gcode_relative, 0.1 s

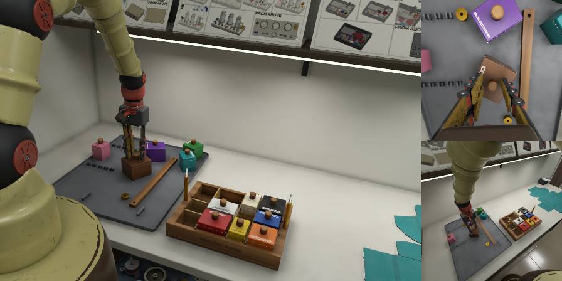R 525 364 950, 0 0 -100, 45 -89 0, 35. Base. Camera -55 -549 1545, 65 61 -45, 71 -70 6

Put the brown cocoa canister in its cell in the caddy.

G91 G1 X0.0 Y0.0 Z0.0 A0.0 B0.0 C0.0 S0.0
